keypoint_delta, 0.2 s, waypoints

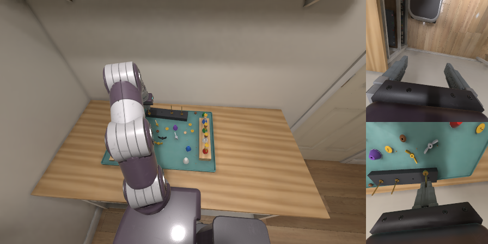R -207 641 610, 1 94 33, -100 1 0, 3. L -468 513 -132, 0 100 0, -7 0 -100, 94. Base. Head -86 52. Camera 1588, 0 79 61, 100 0 0

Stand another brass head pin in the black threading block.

R524501526512499499504499505 L500500500500500500500500500 B500500500 E501500
